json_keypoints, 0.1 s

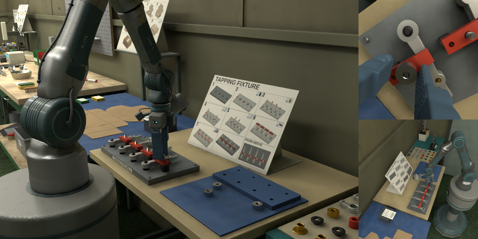R 416 64 68, 0 0 -100, 81 58 -1, 35. Base. Camera -344 -984 560, 60 75 -28, 78 -63 -3
{"arm": {"points": [416.8, 64.7, 188.0, 394.0, 48.2, 68.1, 438.6, 80.2, 67.8]}, "base": [0.0, 0.0, 0.000]}

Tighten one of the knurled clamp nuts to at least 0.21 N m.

{"arm": {"points": [410.5, 69.7, 187.8, 398.0, 44.9, 67.9, 421.1, 94.7, 67.7]}, "base": [-0.2, 0.1, 0.000]}
